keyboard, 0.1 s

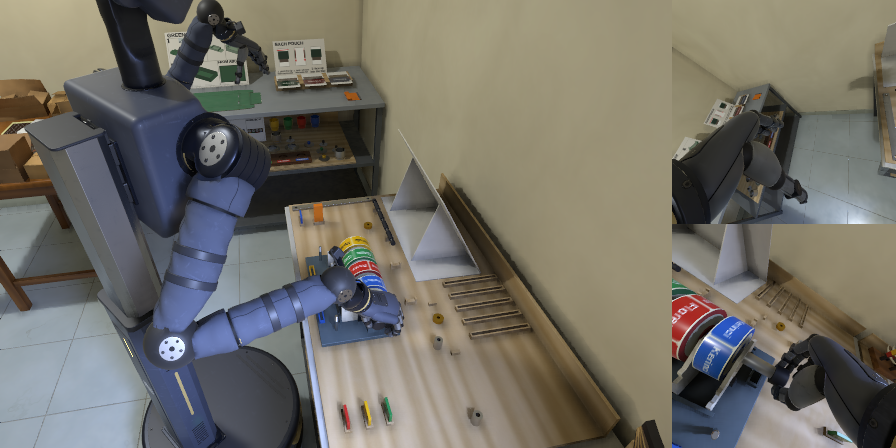R 94 799 644, -2 99 14, 98 -1 20, 26, tips 15 26 124, 21 67 125, 4 66 126, -13 61 121, -27 63 109. L -267 470 1356, 0 100 0, -67 0 -75, 96, tips 15 12 123, 21 -106 124, 4 -106 125, -13 -107 122, -28 -104 102. Base. Camera 891, 0 62 79, 100 1 0

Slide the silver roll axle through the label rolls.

R> w2 x15
